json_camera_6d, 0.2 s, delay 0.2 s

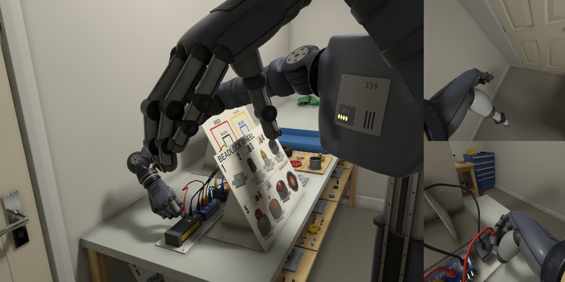R -79 223 1071, 66 70 27, 12 27 -96, 1, tips 18 34 106, 19 56 109, 6 45 62, -10 43 56, -22 42 51. L 7 -2 326, 5 95 31, 89 -18 42, 96, tips 15 12 123, 21 -106 124, 4 -106 125, -13 -107 122, -28 -104 102. Camera 600, -4 -95 -31
{"right": {"position": [-0.079, 0.223, 1.071], "rotation": [0.740, -0.666, -0.094, 0.118, 0.266, -0.957], "gripper": 0.001, "thumb": [0.018, 0.034, 0.106], "index": [0.019, 0.056, 0.109], "middle": [0.006, 0.045, 0.062], "ring": [-0.010, 0.043, 0.056], "little": [-0.022, 0.042, 0.051]}, "left": {"position": [0.007, -0.002, 0.326], "rotation": [-0.451, -0.254, 0.856, 0.891, -0.178, 0.417], "gripper": 0.096, "thumb": [0.015, 0.012, 0.123], "index": [0.021, -0.106, 0.124], "middle": [0.004, -0.106, 0.125], "ring": [-0.013, -0.107, 0.122], "little": [-0.028, -0.104, 0.102]}}

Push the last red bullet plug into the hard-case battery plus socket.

{"right": {"position": [-0.077, 0.226, 1.073], "rotation": [0.760, -0.644, -0.084, 0.119, 0.265, -0.957], "gripper": 0.000, "thumb": [0.018, 0.042, 0.103], "index": [0.020, 0.048, 0.104], "middle": [0.006, 0.044, 0.063], "ring": [-0.010, 0.043, 0.056], "little": [-0.021, 0.041, 0.052]}, "left": {"position": [0.007, -0.002, 0.326], "rotation": [-0.452, -0.254, 0.855, 0.891, -0.178, 0.418], "gripper": 0.096, "thumb": [0.015, 0.012, 0.123], "index": [0.021, -0.106, 0.124], "middle": [0.004, -0.106, 0.125], "ring": [-0.013, -0.107, 0.122], "little": [-0.028, -0.104, 0.102]}}
